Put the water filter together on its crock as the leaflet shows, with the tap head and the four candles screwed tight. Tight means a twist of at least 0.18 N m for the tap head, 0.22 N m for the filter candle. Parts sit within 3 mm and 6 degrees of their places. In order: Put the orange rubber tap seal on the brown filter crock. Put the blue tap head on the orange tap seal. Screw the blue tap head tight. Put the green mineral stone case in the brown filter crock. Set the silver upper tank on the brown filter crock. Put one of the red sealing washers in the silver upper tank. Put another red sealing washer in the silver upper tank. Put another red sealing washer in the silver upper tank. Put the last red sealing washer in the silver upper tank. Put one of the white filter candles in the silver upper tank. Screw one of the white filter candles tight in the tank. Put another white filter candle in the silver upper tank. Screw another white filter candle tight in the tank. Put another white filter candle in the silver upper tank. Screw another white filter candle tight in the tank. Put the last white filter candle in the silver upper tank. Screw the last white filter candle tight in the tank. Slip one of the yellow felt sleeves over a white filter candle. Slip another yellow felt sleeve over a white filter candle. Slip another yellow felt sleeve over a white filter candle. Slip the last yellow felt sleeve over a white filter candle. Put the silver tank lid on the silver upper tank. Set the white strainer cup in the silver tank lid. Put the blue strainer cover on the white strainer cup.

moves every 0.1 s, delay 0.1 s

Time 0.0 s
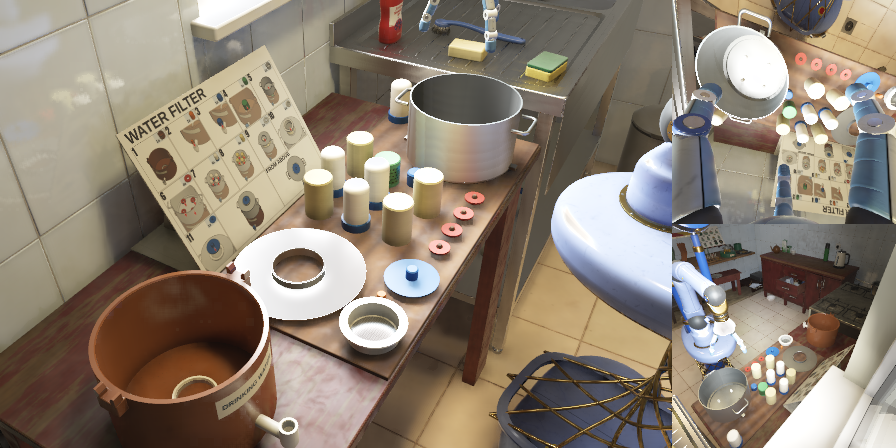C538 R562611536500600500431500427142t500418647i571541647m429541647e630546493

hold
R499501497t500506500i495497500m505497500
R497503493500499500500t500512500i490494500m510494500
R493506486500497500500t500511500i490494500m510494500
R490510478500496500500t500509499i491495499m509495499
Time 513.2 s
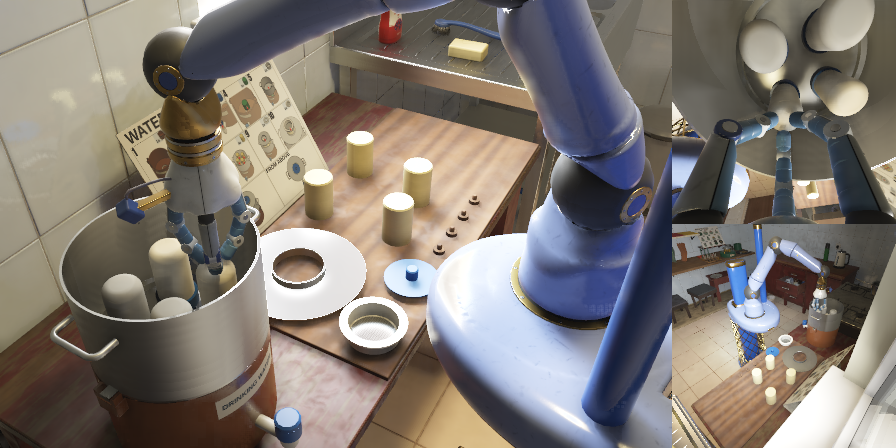C538 R462630401500600500469500595016t500484647i514508647m486508647e537537392

R500500499500448500500
R500500500500448500500
R500500501500448499500
R500500500500448499500e498500506
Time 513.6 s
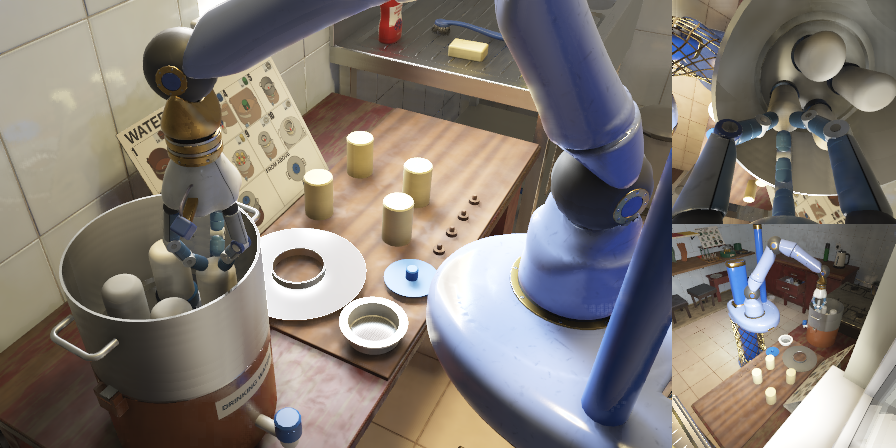C538 R462629401500600500410500545016t500484647i514508647m486508647e537535396

R499500500499447500500e499500506
R500499500499448500500
R501499501500449500500
R501500500500447500500
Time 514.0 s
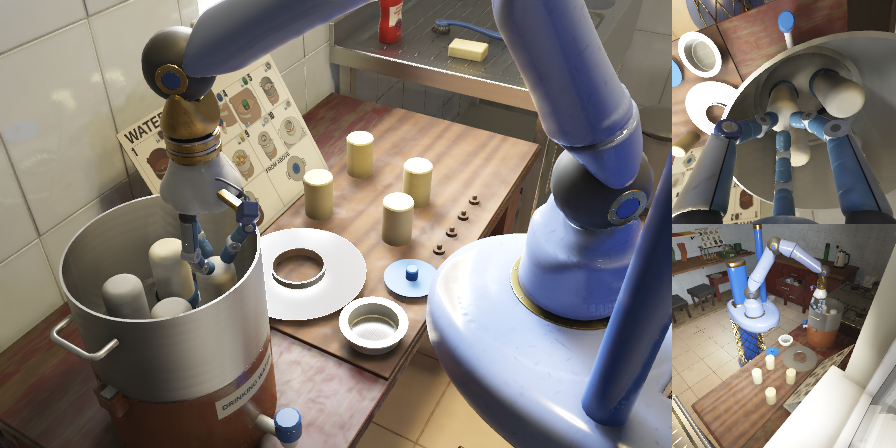C538 R462629402500600500405500468016t500484647i514508647m486508647e537535400

R500500500500447500500
R500500501500448500500
R500500501500449500500
R500500500500448500500
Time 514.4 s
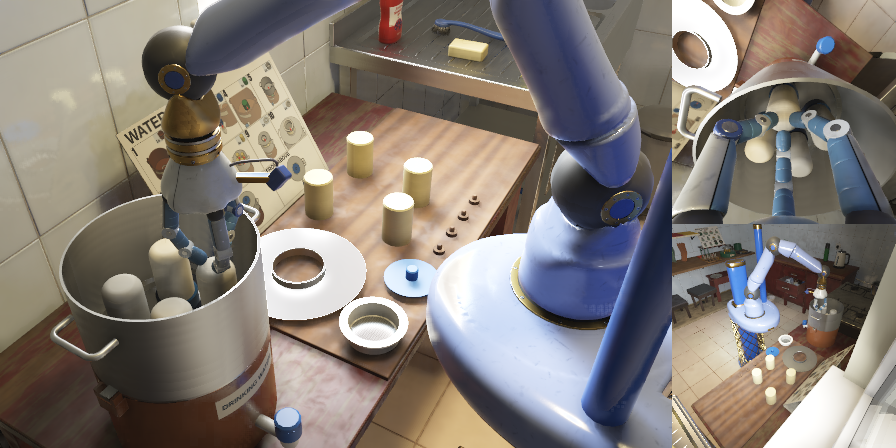C538 R462629402500600500457500410016t500484647i514508647m486508647e537535404

R500499500500447500500
R501499500500448500500e500500505
R501500500500448500500e500500504
R501500499500448500500
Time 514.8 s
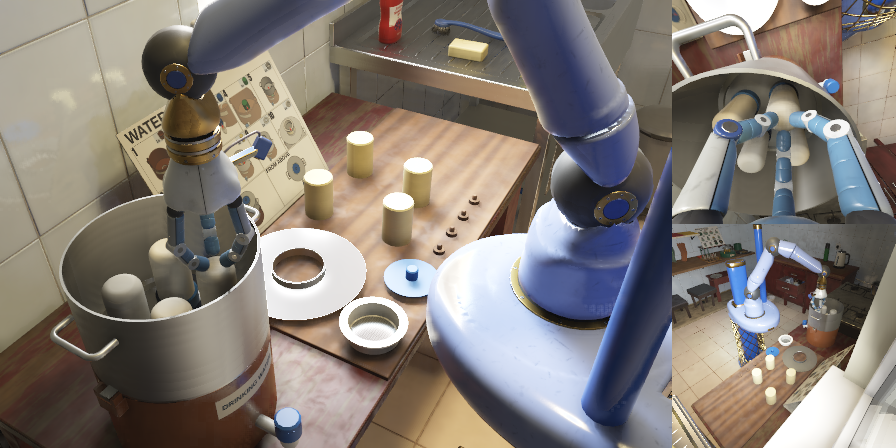C538 R462629403500600500534500406016t500484647i514508647m486508647e537535407

R500500500500450500500
R500500500500459500500
R500500500500471500500
R500499500500484500500
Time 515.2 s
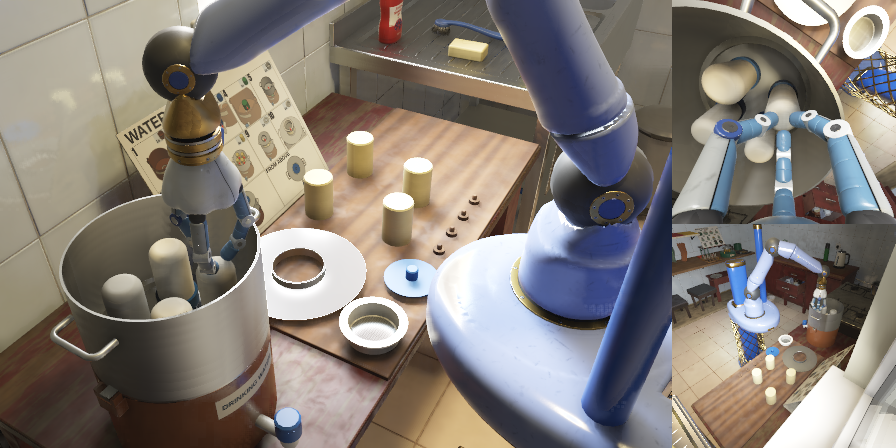C538 R462629402500600500588500453016t500484647i514508647m486508647e536535410

hold
hold
hold
R500503500
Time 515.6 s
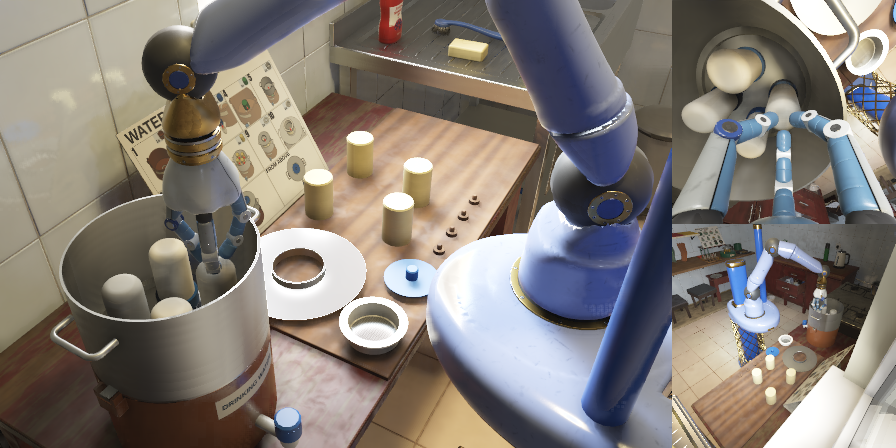C538 R462629402500600500594500466016t500484647i514508647m486508647e536535411

R500506501
R501507501
R501505500500502500500
R500506500500511500500
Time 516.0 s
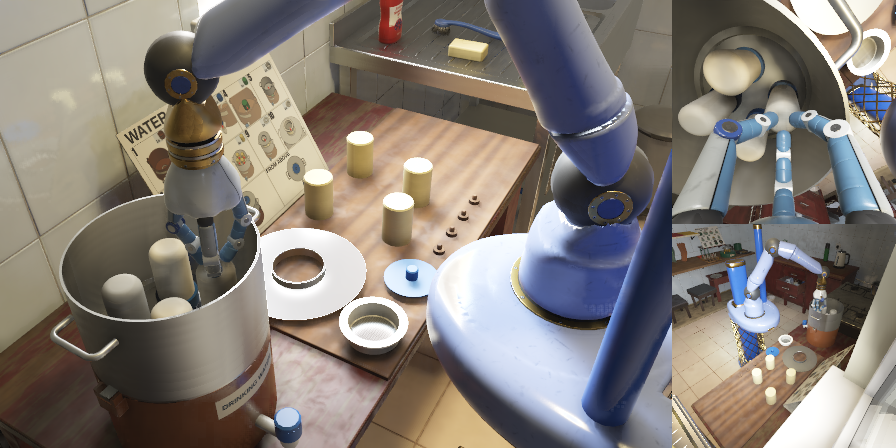C538 R462631402499600500594501465016t500484647i514507646m486507646e536535411

R499505500500523499500i500501500m501501500
R500505500500537499500
R500505501500547500500
R500505501500551500500
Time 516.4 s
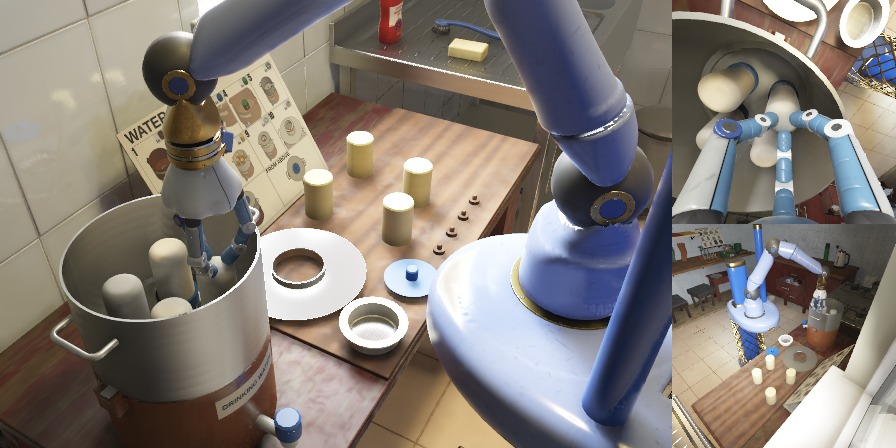C538 R462631402500600501571501430016t500484647i514508646m486508646e536535410

R500505501500553500500m500500501e499501489
R501505501500553499500i500501501e499501488
R501505501500553499500
R501505500500554499500m501499501
